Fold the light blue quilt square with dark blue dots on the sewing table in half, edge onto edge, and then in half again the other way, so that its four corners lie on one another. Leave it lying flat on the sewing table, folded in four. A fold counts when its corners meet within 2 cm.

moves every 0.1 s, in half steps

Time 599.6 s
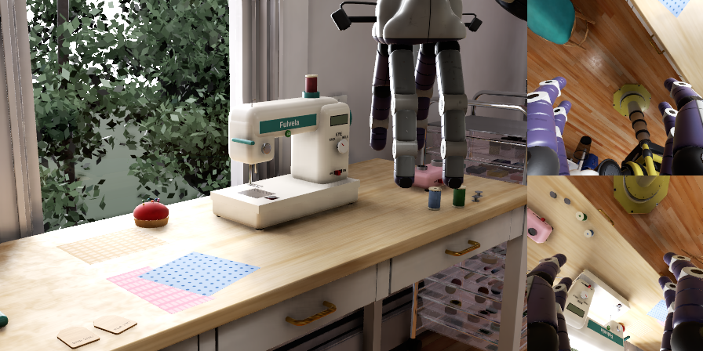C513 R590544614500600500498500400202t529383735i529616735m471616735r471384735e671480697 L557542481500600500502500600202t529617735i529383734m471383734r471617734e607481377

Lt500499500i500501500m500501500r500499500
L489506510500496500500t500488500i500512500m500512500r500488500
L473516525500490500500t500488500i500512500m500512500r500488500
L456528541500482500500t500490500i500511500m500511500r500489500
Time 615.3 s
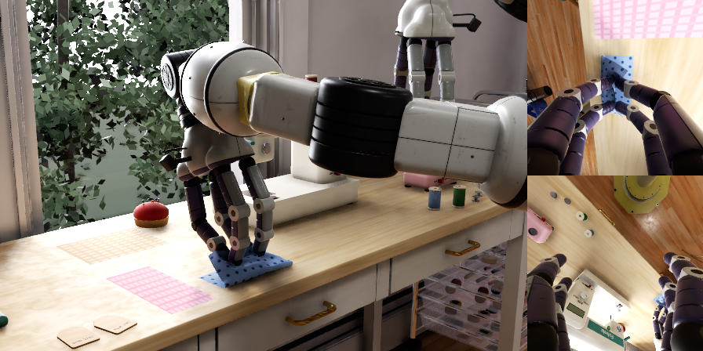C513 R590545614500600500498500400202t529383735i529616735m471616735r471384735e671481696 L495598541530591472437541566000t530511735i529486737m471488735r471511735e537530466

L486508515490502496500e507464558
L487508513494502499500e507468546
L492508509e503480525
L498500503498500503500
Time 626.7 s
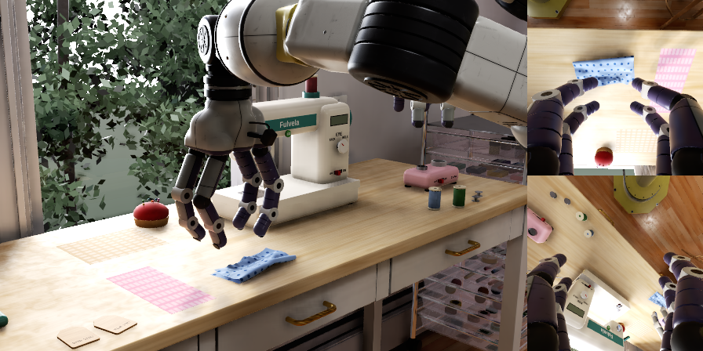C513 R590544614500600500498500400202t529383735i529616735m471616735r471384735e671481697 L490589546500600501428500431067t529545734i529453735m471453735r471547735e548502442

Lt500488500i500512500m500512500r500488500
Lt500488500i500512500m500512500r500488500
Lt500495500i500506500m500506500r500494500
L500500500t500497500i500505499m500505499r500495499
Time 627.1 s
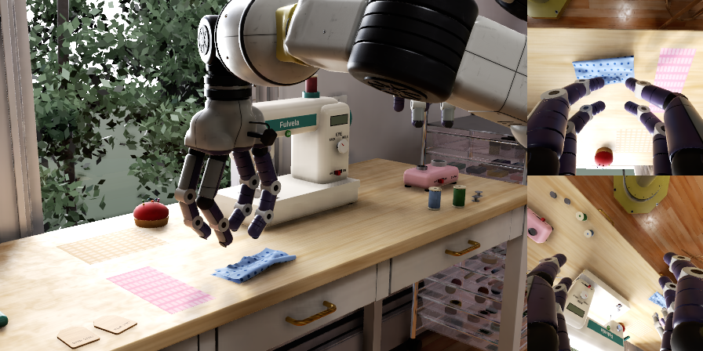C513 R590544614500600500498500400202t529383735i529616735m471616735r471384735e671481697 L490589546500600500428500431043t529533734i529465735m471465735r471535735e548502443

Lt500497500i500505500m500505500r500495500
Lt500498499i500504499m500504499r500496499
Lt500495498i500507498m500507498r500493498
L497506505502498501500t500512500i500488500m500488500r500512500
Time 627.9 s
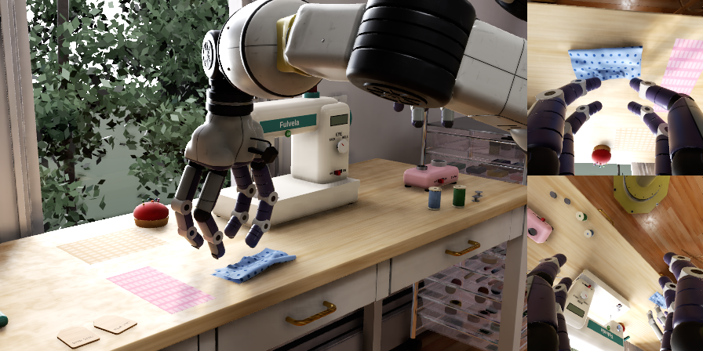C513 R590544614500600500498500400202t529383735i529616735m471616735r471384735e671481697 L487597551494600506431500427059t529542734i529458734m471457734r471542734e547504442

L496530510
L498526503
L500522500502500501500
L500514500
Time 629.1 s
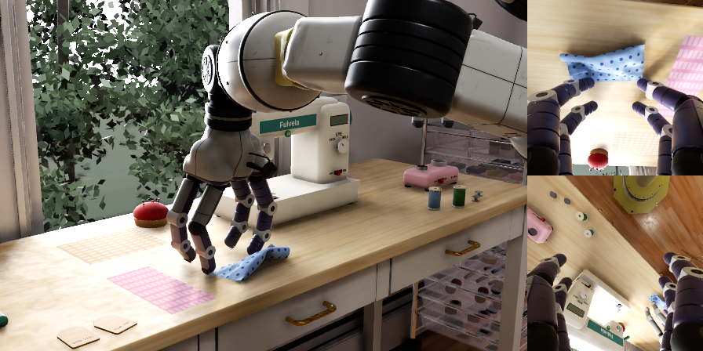C513 R590544614500600500498500400202t529383735i529616735m471616735r471384735e671481697 L485602550493600507433501426090t529559734i529443734m471447734r471553734e546507441

L496504495501498503500t500495500i500505500m500506499r500494499
L496504495t500492500i500511500m500509499r500491499
Li500511499
Lt500494500i500509500m500506500r500494500
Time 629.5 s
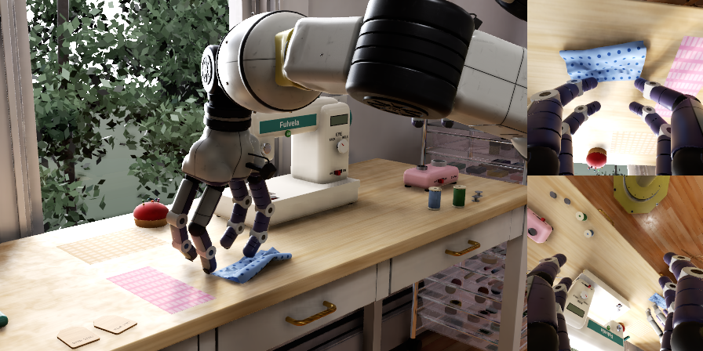C513 R590544614500600500498500400202t529383735i529616735m471616735r471384735e671481697 L485602550492599507433500426075t529552734i529452733m471455733r471545733e547507440

Lm500503500r500497500
L501504498500500500500t500498500i500499501m500498501r500501501
Li500499501m500498501
L499502497
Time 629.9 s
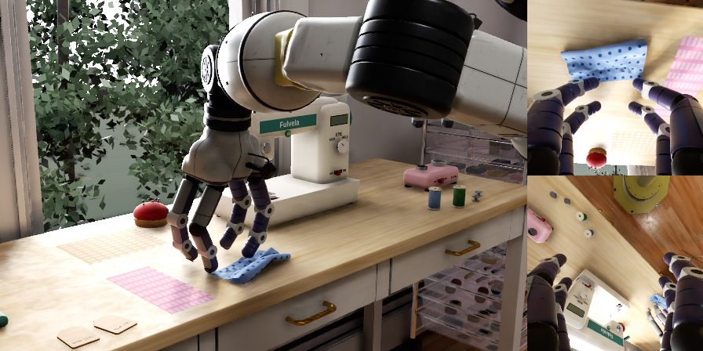C513 R590544614500600500498500400202t529383735i529616735m471616735r471384735e671481697 L485602550493599507433501426070t529549734i529453734m471455734r471544734e547507440

L500486500
L503468502498502499500
L512456515495514497500t500504500i500494500m500492500r500508500
L519456526491524492500r500509500
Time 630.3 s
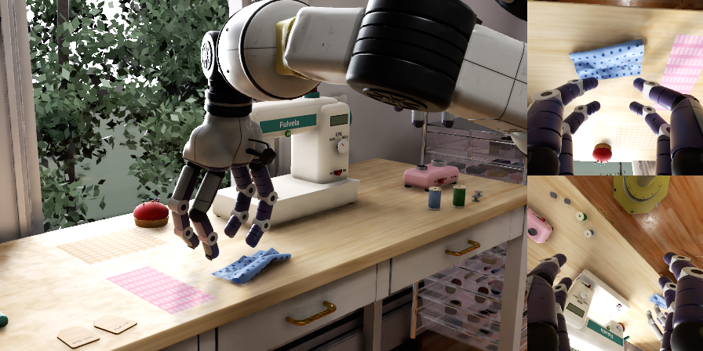C513 R590544614500600500498500400202t529383735i529616735m471616735r471384735e671481697 L487595552495600506428500430076t529551734i529450735m471451734r471549734e547505442

L520464529489526491500
L519472526488524493500
L512484515493514496500
hold
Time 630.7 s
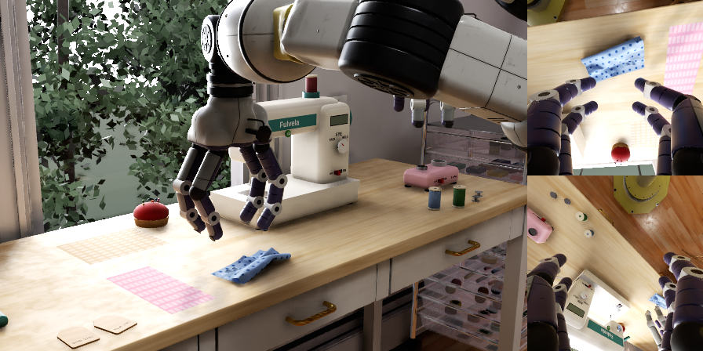C513 R590544614500600500498500400202t529383735i529616735m471616735r471384735e671481697 L490589556500600500419500441080t529553734i529447734m471447734r471553734e546502451

hold
hold
L509504494500494500500t500495500i500506500m500505500r500495500
L516508486500488500500t500489500i500512500m500511500r500488500e505492484
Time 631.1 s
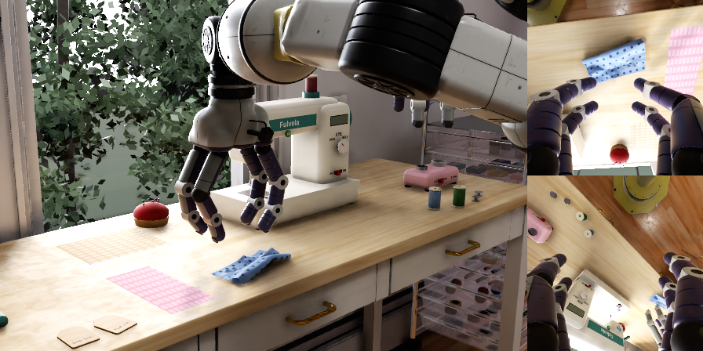C513 R590544614500600500498500400202t529383735i529616735m471616735r471384735e671481697 L491590555500600500421500439074t529550734i529450735m471450734r471551734e546502451

L519512481500484500500t500489500i500512500m500511500
L518512483500484500500t500489500i500512500m500511500r500488500
L518514483500486500500t500489500i500512500m500511500r500489500
L519512484499486497500t500490500i500510500m500511500r500489500
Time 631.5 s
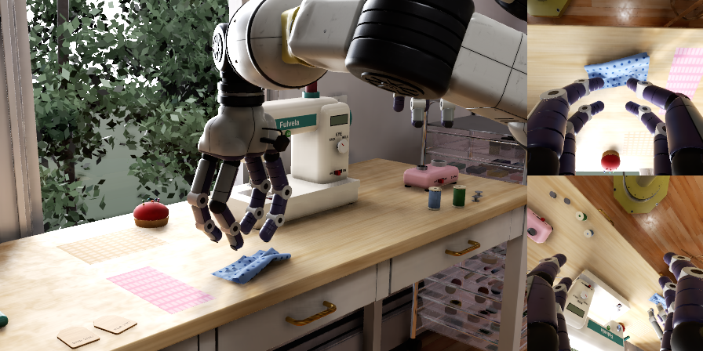C513 R590544614500600500498500400202t529383735i529616735m471616735r471384735e671481697 L495593551499600500429499430042t529534734i529466735m471465734r471535734e547501445

L520510482499486497500t500499500i500504499m500504499r500496499
L520512482501486498500t500498500i500503500m500503500r500497500
L518512483501486498500i500503500m500502500r500498500
L517514484499486497500t500495499i500507499m500506499r500494499
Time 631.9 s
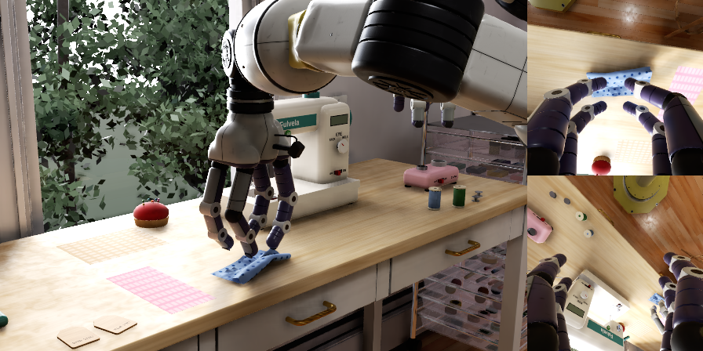C513 R590544614500600500498500400202t529383735i529616735m471616735r471384735e671481697 L500596547499600500438500422034t529530734i529471734m471470734r471530734e548502440

L515516488498488499500t500500501i500501500m500501500r500499500
L511518490500490500500t500498500i500504499m500504499r500496499
L506520494t500500501i500497501m500499501r500502501
L502520497
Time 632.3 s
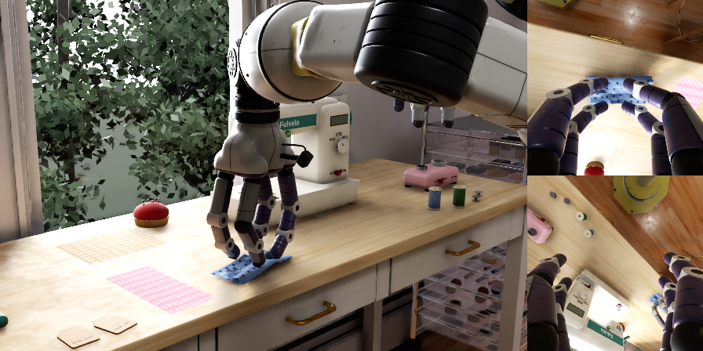C513 R590544614500600500498500400202t529383735i529616735m471616735r471384735e671481697 L502600545499600500442500418031t529529734i529473734m471472734r471528734e549503437

L500522500t500501500m500498501r500502501
L500520500
hold
L500504500
hold
Li500498500
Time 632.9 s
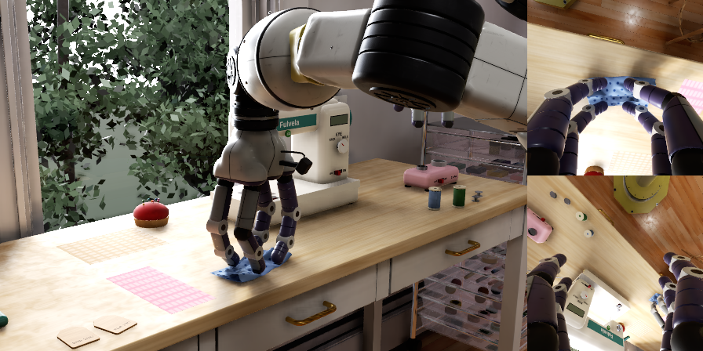C513 R590544614500600500498500400202t529383735i529616735m471616735r471384735e671481697 L502602545500600500442500418033t529530734i529471734m471471734r471530734e548504437

L500504500500502500500m500499500
L498504496500514500500t500500501i500498501
L497504493500528500500m500498501e500502496
L496504491500536500500
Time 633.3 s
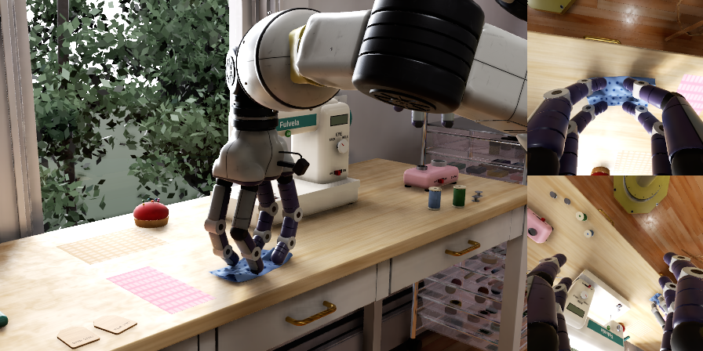C513 R590544614500600500498500400202t529383735i529616735m471616735r471384735e671481697 L501602545500600500434500425033t529528734i529470734m471470734r471530734e548505437

L496506491500536500500
L495506490500534500500t500502500
L495506490500536500500
L495506490500536500500i500501500
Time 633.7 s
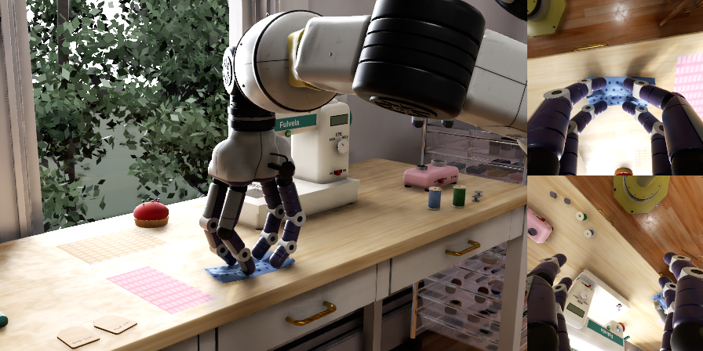C513 R590544614500600500498500400202t529383735i529616735m471616735r471384735e671481697 L500602543501600501416501446035t529529734i529469735m471470735r471530734e548507435

L496506488499536502500
L497506489499534502500
L497506489499534502500e502500492
L497506489500536500500m500500499
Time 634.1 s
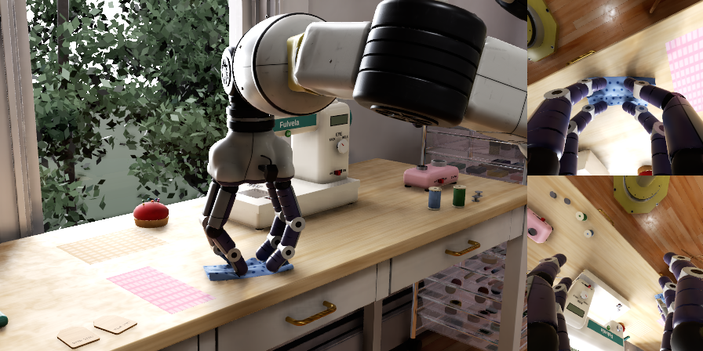C513 R590544614500600500498500400202t529383735i529616735m471616735r471384735e671481697 L500602541500600500405500470034t529530734i529470735m471470735r471530734e548508434

L500506488500536500500m500500499
L501506487499534502500m500499500
L504506486499534502500m500500501
L507506485500536500500t500502501
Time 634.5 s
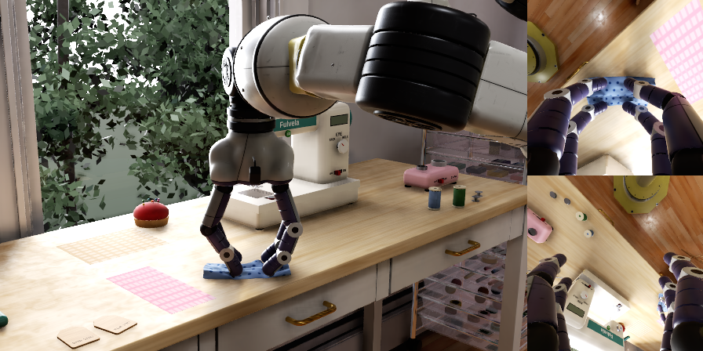C513 R590544614500600500498500400202t529383735i529616735m471616735r471384735e671481697 L500602539500600500400500497034t529530734i529471734m471470734r471530734e548510431

L507504485500536500500
L508506484500536500500
L508506484500536500500
L508506484500534500500i500499501m500499500e505502484
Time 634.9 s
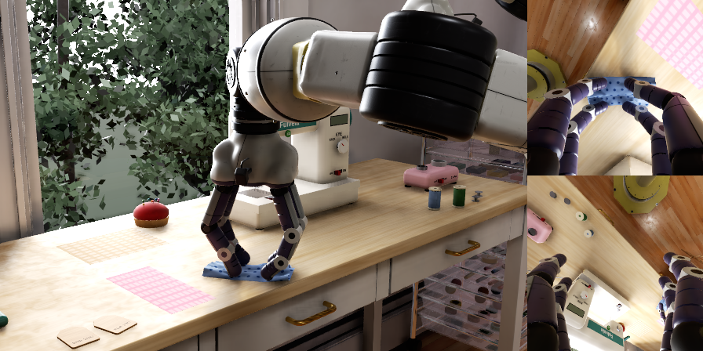C513 R590544614500600500498500400202t529383735i529616735m471616735r471384735e671481697 L502602536499600500403499524034t529531735i529471734m471471735r471530734e549512427

L509506485498534499500t501500500
L509506485498534499500
L509506485501536498500
L509506485501536498500i500498501
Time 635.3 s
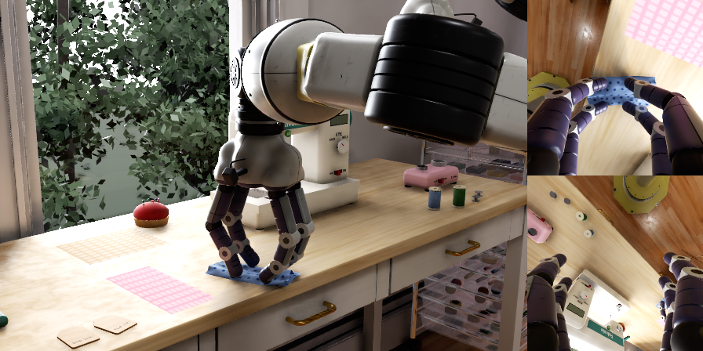C513 R590544614500600500498500400202t529383735i529616735m471616735r471384735e671481697 L504602533500600500413500549034t530531735i529472735m471471734r471530734e550513424

L509506485500534500500t499499500m500498501
L508506484498534499500i500497501m500499500
L508506484499532497500
L505506491501520498500
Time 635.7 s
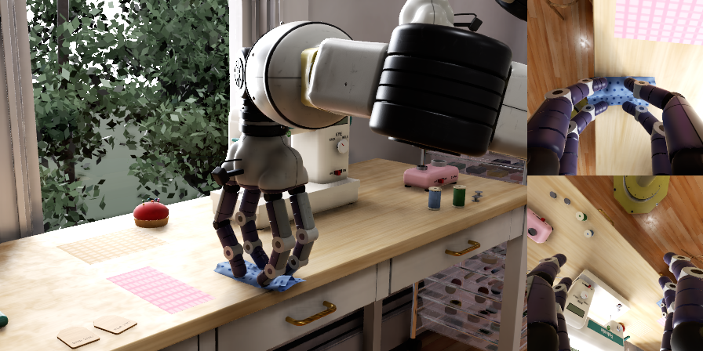C513 R590544614500600500498500400202t529383735i529616735m471616735r471384735e671481697 L505602530500600500427500568033t529530735i529471735m471471734r471530734e551515421

L502502497i500497501
L501484498e503486502
L501464498
L507456493506500506500i500499500
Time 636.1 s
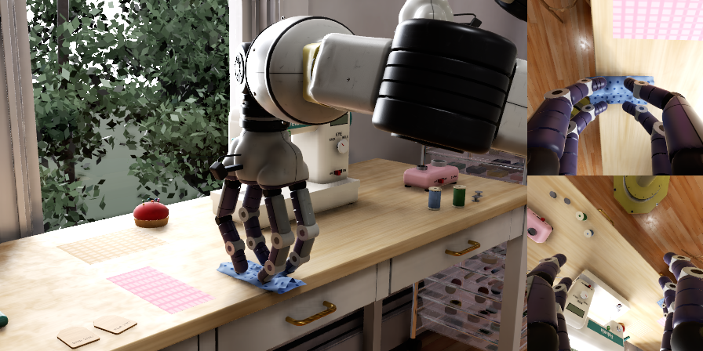C513 R590544614500600500498500400202t529383735i529616735m471616735r471384735e671481697 L506599529500600500431500572036t529530735i529469735m471470734r471530734e552513420

L514470485513500513500i500501499
L519490476519500519500
L524502472524500522500
L527508472526500523500
